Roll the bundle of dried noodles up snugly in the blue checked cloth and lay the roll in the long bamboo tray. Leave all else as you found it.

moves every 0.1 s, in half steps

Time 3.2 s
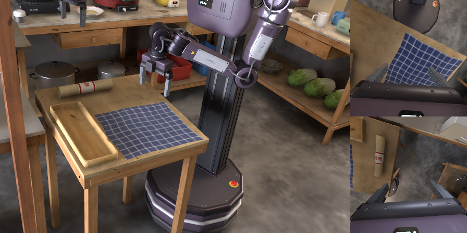C533 R409638623500600500421500562110e453543678 L498670558500600500578500438110e582648568

R504498501 L502498500
hold
L495496495495504503500
L484490485488510510500
L472484477481516515500
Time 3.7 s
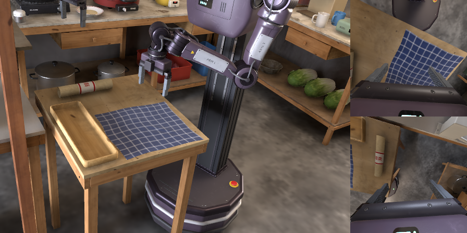C533 R409638623500600500421500562110e453543678 L496669556497600496576500435110e581648566

L460478471475520518500
L449470467468528523500
L439462467461536526500
L434456470458542529500
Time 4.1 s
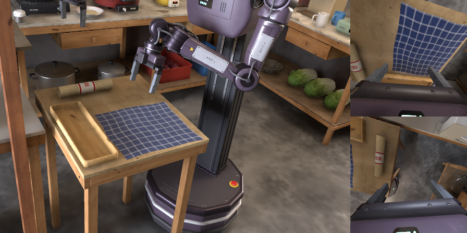C533 R409638623500600500421500562110e453543678 L485663549478594475561493421110e580646555

L433452478456548529500
L435452489455556527500
L439458500455562523500
L452470510456566519500e499448415
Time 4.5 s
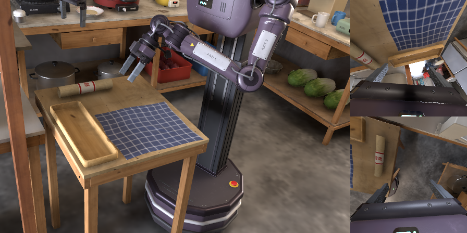C533 R409638623500600500421500562110e453543678 L470653546448576461528473408110e580638537

L467486515458568511500e502436409
L488506512462570499500e507428414
L511526506465570490500e514422419
L538544494471566481500e521418425
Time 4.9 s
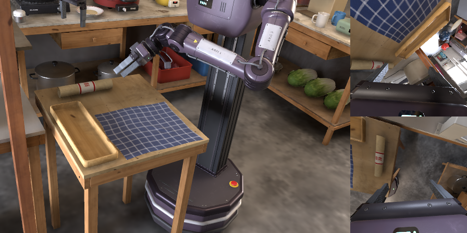C533 R409638623500600500421500562110e453543678 L465653548430565471488448415110e581622518

L563558478475560471500e526414433
L584564460480552464500e530412442
L603564443485542459500e533412451
L621556432490532454500e535414459
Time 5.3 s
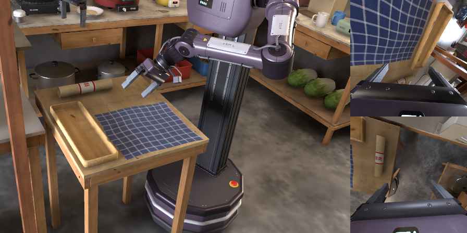C533 R409638623500600500421500562110e453543678 L483668540439579488439445443110e588603505

L633544426496524453500e538418468
L637532424500516453500e538424478
L636520428502508454500e537432484
L631506437503502458500e534440492
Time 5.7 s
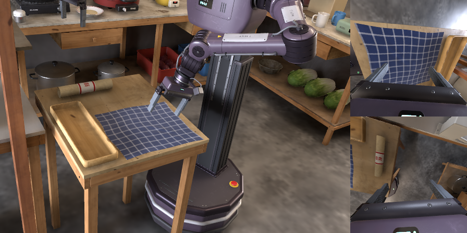C533 R409638623500600500421500562110e453543678 L512675524469595494417469453110e598586499

L621498448505498462500e531450495
L606492460508496467500e525456498
L591490469507494473500
L573490478506494479500e518476499
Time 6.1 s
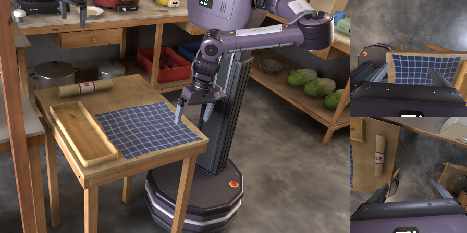C533 R409638623500600500421500562110e453544678 L535674515492600498414492450110e606577499

L553490487505496485500
L532492493504498490500
L514498498
L504500499
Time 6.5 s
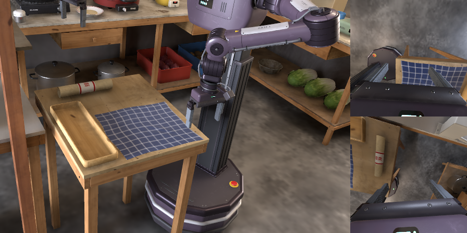C533 R409638623500600500421500562110e453543678 L542673513500600500415500448110e608575499

hold
hold
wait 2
L504498503
hold
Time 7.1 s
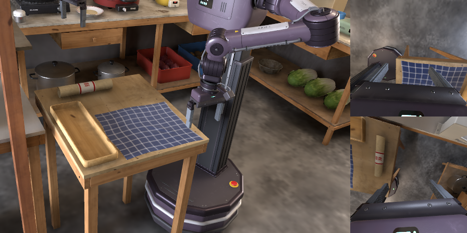C533 R409638623500600500421500562110e453543678 L542673513500600500415501448110e608575499

L504498501
hold
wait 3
R503500505500502500500
R503502509498506500500
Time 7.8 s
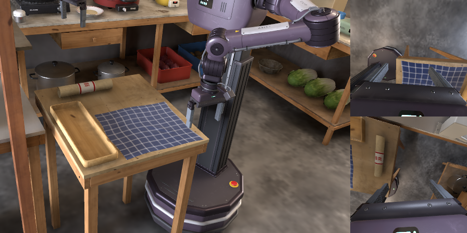C533 R409638623500600500422500563110e453544678 L543673513500600500415500448110e609575499

R502504513498508500500
R503508517496510499500
R503514517494512497500
R505518517494514497500
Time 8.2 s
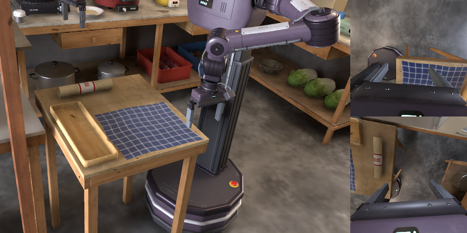C533 R408640626501600497427503568110e453547682 L543673513500600500415500448110e609575499

R507522517494518497500
R511526516495518495500e501534520
R514530513493518493500e499542520 Le494494499
R519536507493518493500e497546520
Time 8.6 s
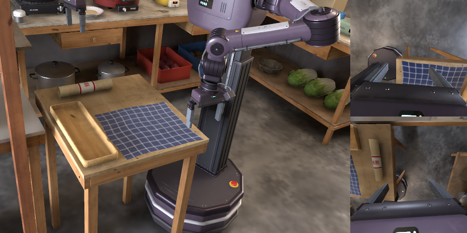C533 R410648629506599491438510578110e454553687 L543673513500600500415500448110e609574499

R522540500493518491500e495548515
R528544491494518489500e494554511
R532548481494516489500e492558509
R533546471492514488500e489558502
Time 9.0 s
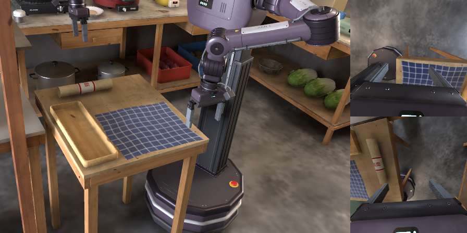C533 R416658626512598485450519585110e453563690 L543673513500600500415500448110e608574499

R537546462494512489500
R538544454496508489500
R542542446496506489500
R541536440497504491500
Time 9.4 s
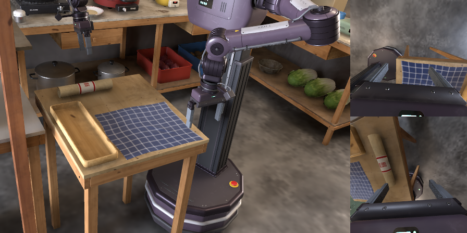C533 R424668615520596481458526587110e450574687 L543673513500600500415500448110e608574499

R541530438499500492500e478558466
R540524436499498494500e475540457
R536516435500496498500e470518450
R533512441504494501500
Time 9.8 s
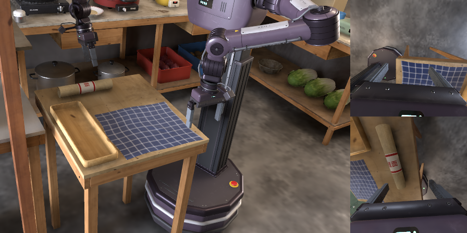C533 R432673602524595482457527586110e446583679 L543673513500600500415501448110e608574499

R526506442506494503500e471508442
R523504449508494503500e474498441
R512498455507494507500e477494443
R509496461507492509500e481490446
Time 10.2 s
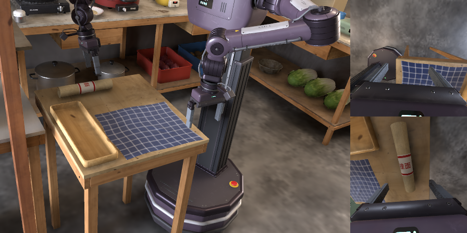C533 R435674591521597488452521585110e440583668 L543673513500600500415500448110e608574499

R502492468506494511500e483484448
R497490473508494514500e486480453
R492488478508496514500e487478455
R489486482508496514500e493476460
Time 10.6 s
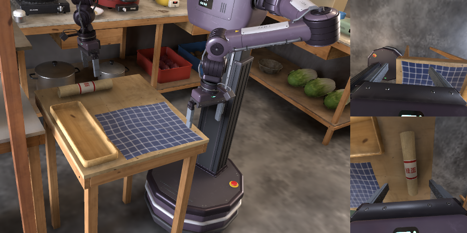C533 R434672585512599494447511584110e437579658 L543673513500600500415500448110e608574499

R486484487506496513500
R487486492506498511500
R487488494506500511500
R487488494504500511500
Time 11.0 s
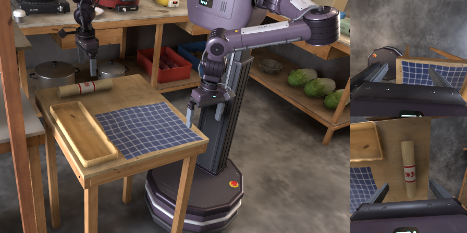C533 R431670583504600499445503584110e437576653 L543673513500600500415500448110e608573499

R490490496503498509500
R494492499
R498494502
Re499468482
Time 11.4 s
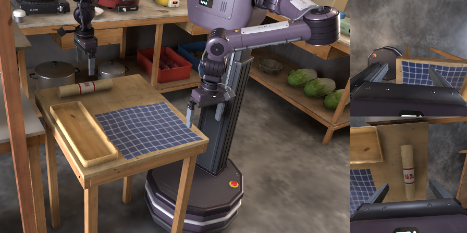C533 R429668582500600500444500583110e436575652 L543673513500600500415500448110e608573499

R502498500
hold
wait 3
R504496503
hold
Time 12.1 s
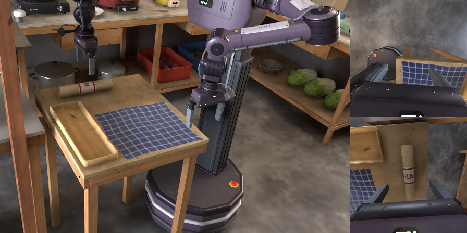C533 R429668582500600500444500583110e436575652 L543673513500600500415500448110e608573499

hold
hold
R502510500500500502460
R502524502500500502460
R504538503502502500460
